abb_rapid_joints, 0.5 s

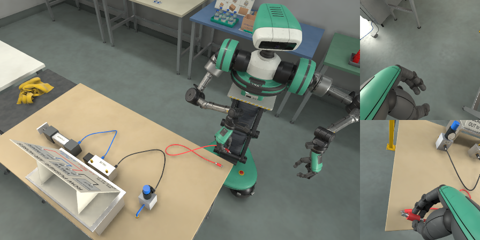R joints 37 23 -52 118 18 -108 95, 416 -30 139, -8 29 -95, 81 -54 -23, 7, tips 14 35 124, 25 57 125, 7 58 125, -10 42 56, -22 41 51. L joints 28 82 -27 121 67 -77 91, 430 329 206, -3 -43 -90, -63 -70 35, 25, tips 15 -27 125, 24 -67 126, 6 -67 126, -10 -40 66, -21 -40 59. Torso joints 323. Base. Camera 1210 5 1184, -62 -25 -74, -42 91 4
T_ROB_R: MoveAbsJ [36.5,22.8,-52.0,117.6,18.0,-107.9,94.8], vmax, fine, tool0;
T_ROB_R: g_MoveTo 7.4;
T_ROB_R: Set_thumb [14.4,34.8,123.9];
T_ROB_R: Set_index [25.2,56.6,125.3];
T_ROB_R: Set_middle [7.1,57.7,125.0];
T_ROB_R: Set_ring [-9.9,42.1,56.3];
T_ROB_R: Set_little [-21.6,41.5,51.2];
T_ROB_L: MoveAbsJ [28.0,82.3,-27.4,121.1,67.1,-77.3,91.4], vmax, fine, tool0;
T_ROB_L: g_MoveTo 24.9;
T_ROB_L: Set_thumb [14.9,-27.2,124.6];
T_ROB_L: Set_index [23.9,-67.0,125.7];
T_ROB_L: Set_middle [6.1,-67.2,125.6];
T_ROB_L: Set_ring [-9.7,-40.1,66.2];
T_ROB_L: Set_little [-20.9,-39.6,59.4];
Set_torso [323.3];
Set_base [0.0,0.0,0.0];

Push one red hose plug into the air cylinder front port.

T_ROB_R: MoveAbsJ [48.3,35.1,-47.3,125.4,42.2,-115.1,119.5], vmax, fine, tool0;
T_ROB_R: g_MoveTo 0.0;
T_ROB_R: Set_thumb [17.7,54.9,116.0];
T_ROB_R: Set_index [21.9,44.8,120.6];
T_ROB_R: Set_middle [5.9,47.7,120.4];
T_ROB_R: Set_ring [-10.6,42.7,55.5];
T_ROB_R: Set_little [-21.0,41.4,51.2];
T_ROB_L: MoveAbsJ [27.9,82.5,-27.3,121.2,67.2,-77.2,91.4], vmax, fine, tool0;
T_ROB_L: g_MoveTo 24.5;
T_ROB_L: Set_thumb [14.5,-28.0,124.8];
T_ROB_L: Set_ring [-9.7,-40.2,66.3];
T_ROB_L: Set_little [-21.5,-39.6,58.7];
Set_base [0.0,0.1,0.0];
